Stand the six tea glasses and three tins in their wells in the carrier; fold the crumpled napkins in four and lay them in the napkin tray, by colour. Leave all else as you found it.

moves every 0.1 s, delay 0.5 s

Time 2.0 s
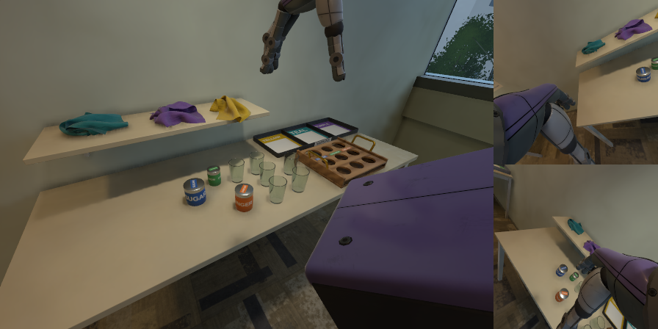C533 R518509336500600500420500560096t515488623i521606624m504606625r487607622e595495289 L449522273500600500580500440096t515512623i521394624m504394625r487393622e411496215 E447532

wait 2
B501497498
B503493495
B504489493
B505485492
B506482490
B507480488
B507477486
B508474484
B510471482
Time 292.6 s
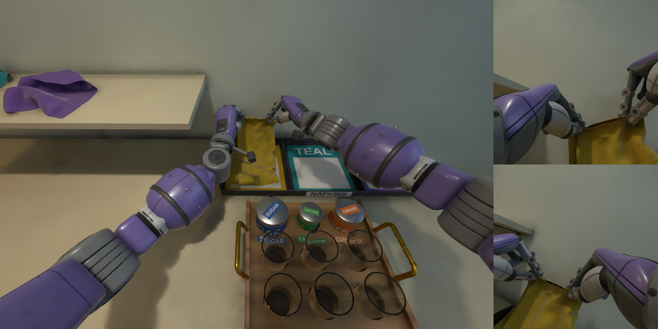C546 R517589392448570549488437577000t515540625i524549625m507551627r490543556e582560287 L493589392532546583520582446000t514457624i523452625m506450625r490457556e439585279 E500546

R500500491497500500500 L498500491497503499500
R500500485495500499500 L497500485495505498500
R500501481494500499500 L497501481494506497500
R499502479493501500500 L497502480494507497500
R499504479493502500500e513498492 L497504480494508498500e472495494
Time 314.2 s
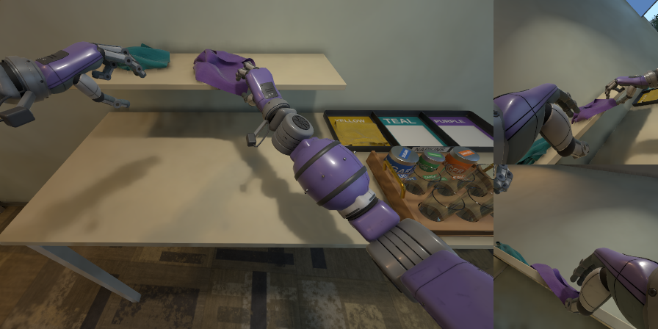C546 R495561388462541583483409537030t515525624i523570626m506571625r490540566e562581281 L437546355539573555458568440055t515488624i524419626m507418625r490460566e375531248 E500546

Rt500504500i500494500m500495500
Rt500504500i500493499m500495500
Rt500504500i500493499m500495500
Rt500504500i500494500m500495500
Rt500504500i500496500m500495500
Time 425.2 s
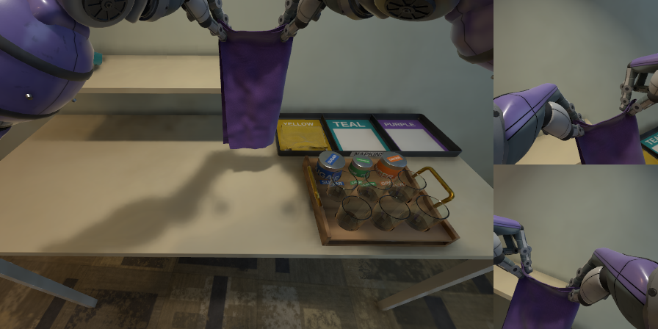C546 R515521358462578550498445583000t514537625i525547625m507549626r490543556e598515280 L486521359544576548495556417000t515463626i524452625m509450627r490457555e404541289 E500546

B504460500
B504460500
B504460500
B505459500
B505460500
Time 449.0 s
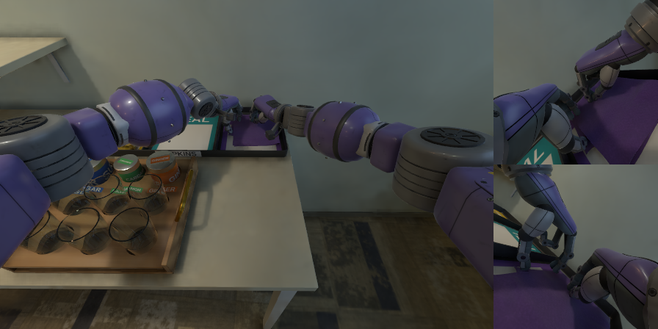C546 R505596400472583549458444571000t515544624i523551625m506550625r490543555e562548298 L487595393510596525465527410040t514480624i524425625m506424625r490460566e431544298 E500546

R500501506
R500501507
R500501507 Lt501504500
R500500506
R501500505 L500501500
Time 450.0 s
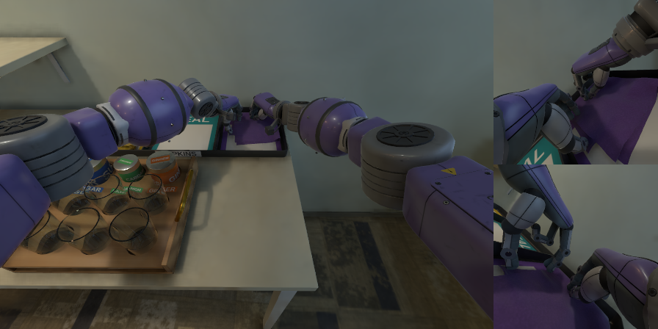C546 R505597406471583549458444571000t515544624i523551625m506550625r490543555e550548299 L487595393510596525465527410042t515482624i524425625m506424625r490460566e431543298 E500546

R500501501 Lt500502500
hold
Lt499502500
Lt499502500
R501498500e515495503 L500499500
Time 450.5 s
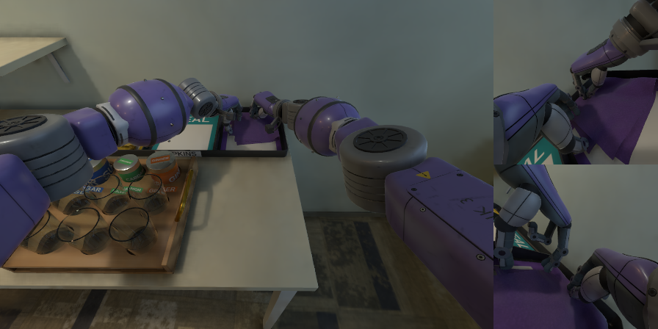C546 R505597407472583549458444571000t515544624i523551625m506550625r490543555e543549299 L487595393510596525465527410043t516482624i524425625m506424625r490460566e431543298 E500546

R501491499 L499493499
R503481497 L498484498t499501500
R507473491 L495475494t500499500
R511471485 L492473490t500498500
R515471479 L489472485
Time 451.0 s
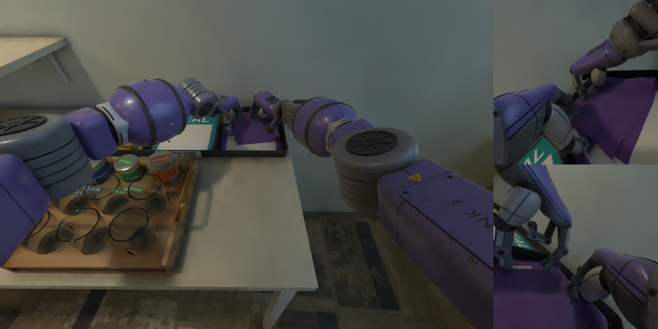C546 R505597408472583549458444571000t515544624i523551625m506550625r490543555e541550299 L487595393510596525465527410043t515483624i524425625m506424625r490460566e431543298 E500546

R517473476r500500501 L487473482
R517474474t501506498i499497499m500498499r500499503 L485474479501501500500
R514477473500500501500t500499500i500501500m500502500r500498507 L486475478502501499500t500501500i500498500m500499500e471488487
R513479471502501501500t500491500i500506499m500509500r500499507 L487476476503501498500e470488485
R511481473502501501500t500491500r500499506 L490479476504502498500m500499500
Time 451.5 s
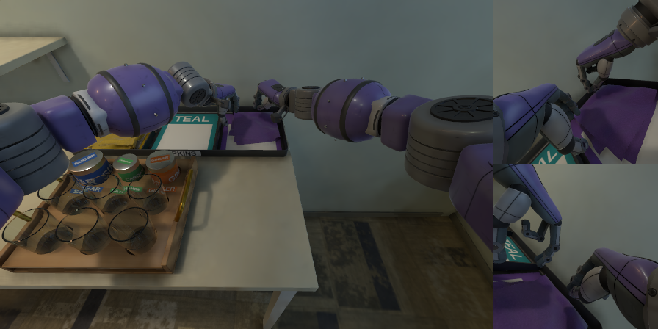C546 R509583402472582549459443571000t515544624i523551625m506550625r490543555e567536299 L483582388510596525465527410043t515482624i524425625m506424625r490460566e422538296 E500546

R505489484501500501500i500507500r500499504 L495489485503502499500
R501496495r500499503
L501501501
hold
hold
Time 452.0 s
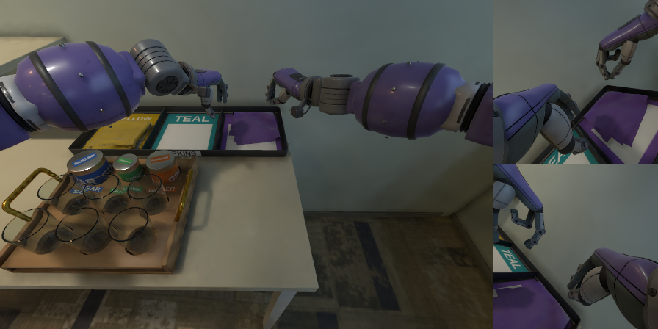C546 R517571388472581551460441571001t515539624i523554625m506556625r490541563e585529292 L477570377512595529464532412045t515483624i524423625m506424625r490460566e409533291 E500546

R500498498t500499500i500501500m500501500 L499498498t500501500m500499500
R504492487501501501500t500496500i500504500m500504500 L496490489503501499500i500499500
R510484475503501501500i500503500m500503500 L492482479505502497500t500503500i500498500m500498500
R512479468503501502500t500493500i500507500m500507500 L491478474506502497500t500502500m500498500
R511479468503502502500t500497500i500503500m500503500 L491479474507502497500t500503500i500498500m500497500
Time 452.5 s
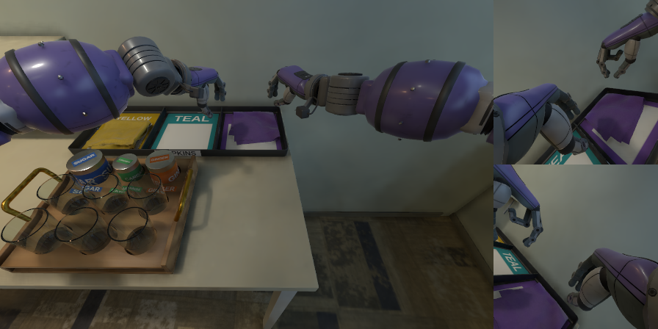C546 R518569386471581552461441570010t515534624i523560625m506560625r490540566e589528289 L476568375513594531463534413045t515483624i524423625m506423625r490460566e405532288 E500546

R510479468503502502500t500493500i500507500m500507500e522493478 L491479474508502496500
R509478468503501502500t500497500i500502500m500502500e521491477 L491479473509502495500t500502500i500498500m500498500
R509476468503501502500t500493500i500507500m500507500 L491478472510501495500t500502500i500498500
R509476469503502501500t500497500i500502500m500502500 L492479473510501495500t500502500i500497500m500498500
R508476471503502501500t500493500i500507500m500507500 L492479474510501495500t500502500
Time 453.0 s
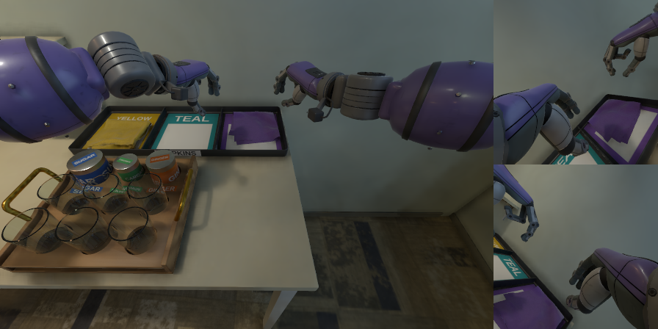C546 R522561375471578555463437569022t515529624i523565625m506565625r490540566e598528282 L473560366517591538462542417049t515485624i524421625m506421625r490460566e398532282 E500546

R508478472502501502500t500497500i500502500m500502500 L492481475509501495500t500502500i500498500m500498500
R507481475502501502500t500493500i500507500m500507500 L494483478508501496500
R506483478502501501500t500498500i500502500m500502500 L495486482507501497500t500502500i500499500m500498500
R505487483502501500500t500493500i500507500m500507500 L496489486505501497500m500499500
R503490487t500493500i500507500m500507500 L497492490504501498500
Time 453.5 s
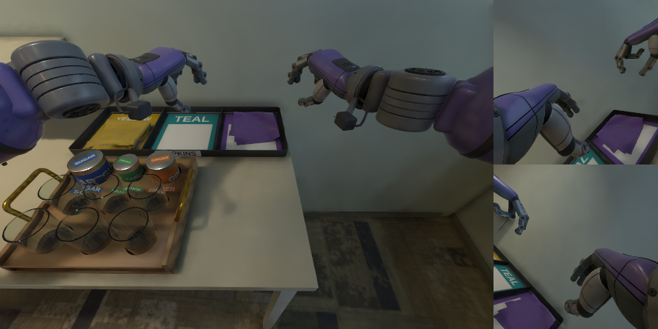C546 R527549358471573562468432566035t515522624i523572625m506572625r490540566e609525270 L469548352526580553465559428055t515488624i524418625m506418625r490460566e386533269 E500546

R502495493 L498496495
R501499499500500501500
hold
hold
L500499499
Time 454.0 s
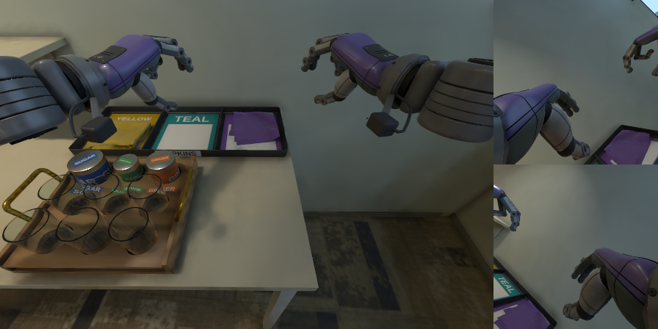C546 R531540346471570565471429564051t515514624i523580625m506580625r490540566e615523259 L466539342532571563468571437060t514491624i524416625m506416625r490460566e379534258 E500546

R500495499e500504500 L500494499e501502500
R500487499e500508500 L500486499501500500500e502503500
R500479499501500500500e499508500 L500480500e504502501
R500474500e497505501 L500475500e505500502
R500474500e496500501 L500474500e506497502
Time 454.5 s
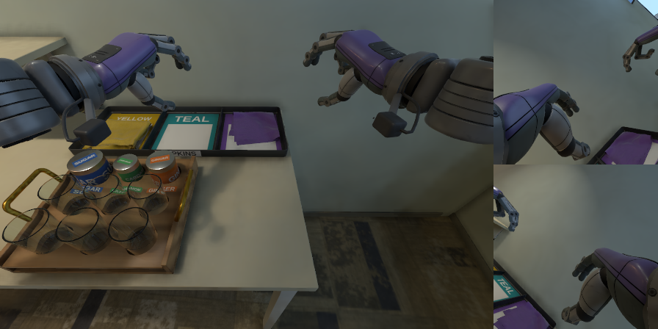C546 R531539345470570565471428563060t515510624i523584625m506584625r490540566e616523258 L465539341532570564468571438060t514491624i524416625m506416625r490460566e378534256 E500546

R500477500e496496501 L500477500e505494501
R500480500e496497501 L500480500e505494501
R500482500e495500501 L500482500e506496501
R500485501e494503500 L500485501e507499500
R500492501e493506499 L500492501e508503498
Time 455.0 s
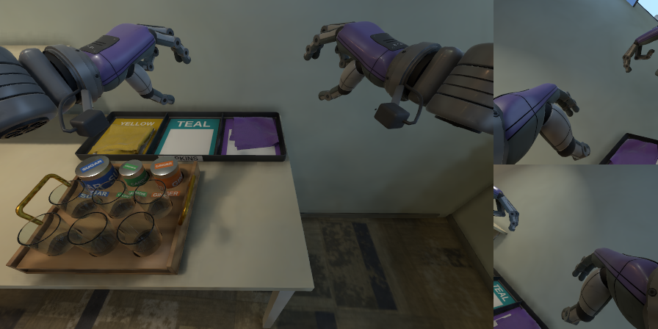C546 R531536346470569566471428563060t515510624i523584625m506584625r490540566e616533259 L465536343532569564468572438060t514491624i524416625m506416625r490460566e380542258 E500546

R500499501499500500500e494510500 L500500501e506507498
R500502500e496508501 L500502501499500500500e503506500
L500500500
hold
hold
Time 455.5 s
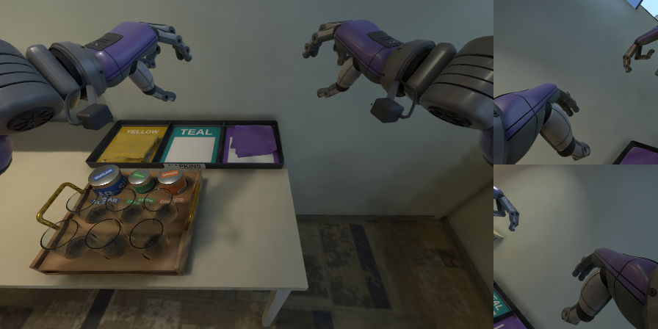C546 R531538349470569566471428563060t515510624i523584625m506585625r490540566e612545263 L465538346532569564468572438060t514491624i524416625m506416625r490460566e384551261 E500546

hold
B500501500
B500503500
B500504500
B499505500
B499506500
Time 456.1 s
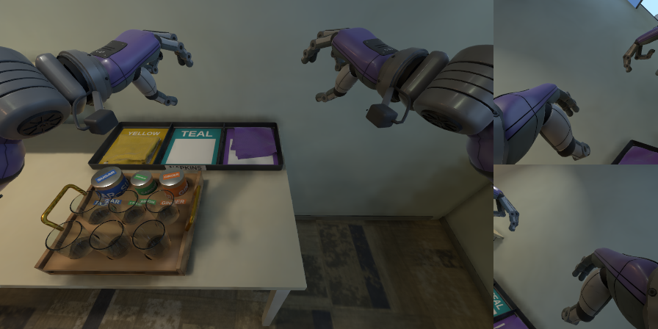C546 R531539350470570565471428563060t515510624i523584625m506584625r490540566e612548263 L465539346532570564468571438060t514491624i524416625m506416625r490460566e385553261 E500546

B500508500
B500509500
R499500501 B499510500
B499511500
B499513500
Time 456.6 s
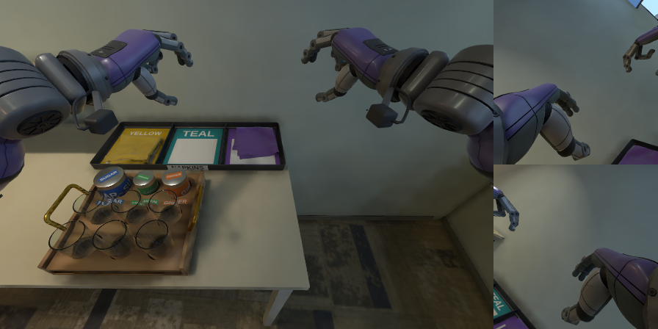C546 R531539350470570565471428563060t515510624i523584625m506584625r490540566e612548263 L465539346532570564468571438060t514491624i524416625m506416625r490460566e385553261 E500546

B499514500
B499515500
B499516500
B499518500
B498519500
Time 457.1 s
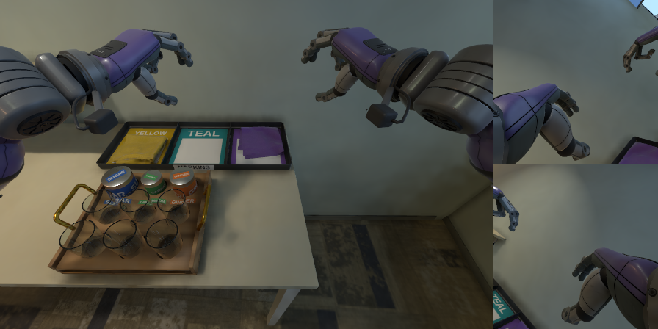C546 R531539350470570565471428563060t515510624i523584625m506584625r490540566e611548263 L465539346532570564468571438060t514491624i524416625m506416625r490460566e385553262 E500546

B498520500
B499521500
B499522500
B498523500
B498524500
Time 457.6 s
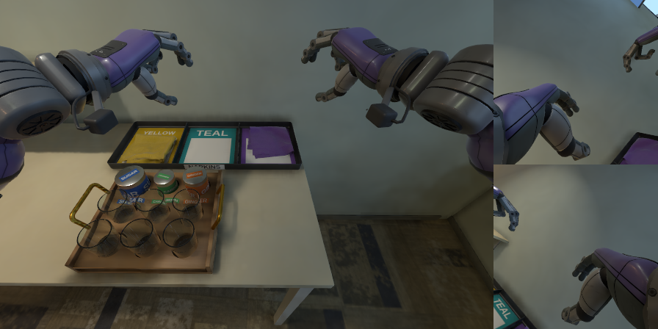C546 R531539350470570565471428563060t515510624i523584625m506585625r490540566e612548263 L465539346532570564468571438060t514491624i524416625m506416625r490460566e386553262 E500546

B498526500
B498526500
B498527500
B498529500
B498530500
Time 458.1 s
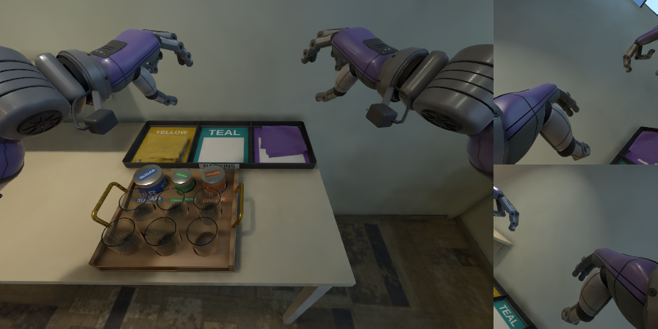C546 R531539350470570565471428563060t515510624i523584625m506584625r490540566e612548263 L465539346532570564468571438060t514491624i524416625m506416625r490460566e385553262 E500546

B498530500
B498531500
B498532500
B497533501
B497534501
